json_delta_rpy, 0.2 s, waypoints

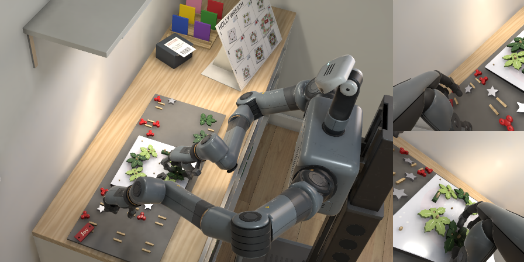R 497 44 38, 3 0 -100, 96 -27 3, 23, tips 17 19 108, 26 73 110, 6 45 64, -13 42 57. L 613 284 97, 0 0 -100, -98 20 0, 33, tips 17 -13 123, 27 -80 125, 6 -44 75, -13 -40 67. Base. Camera 242 1154 1486, 12 -67 -73, -96 -26 7

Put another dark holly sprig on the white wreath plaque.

{"right": {"position": {"x": 0.0, "y": -0.3, "z": -1.9}, "rotation": {"roll": 0.0, "pitch": 0.6, "yaw": 0.0}, "grip": 0.09, "thumb": {"thumb_x": 1.5, "thumb_y": 3.0, "thumb_z": -0.5}, "index": {"index_x": 0.0, "index_y": -3.5, "index_z": -1.0}, "middle": {"middle_x": 0.0, "middle_y": -0.8, "middle_z": 0.5}, "ring": {"ring_x": 0.2, "ring_y": -0.7, "ring_z": 0.8}}, "left": {"position": {"x": 0.8, "y": -0.3, "z": -0.3}, "thumb": {"thumb_x": 0.1, "thumb_y": 0.1, "thumb_z": 0.0}, "index": {"index_x": 0.2, "index_y": 0.2, "index_z": -0.5}, "middle": {"middle_x": 0.0, "middle_y": 0.0, "middle_z": 0.6}, "ring": {"ring_x": -0.1, "ring_y": 0.3, "ring_z": 0.1}}, "base": {"forward": 0.1, "left": 0.0, "turn_left": 0.0}}
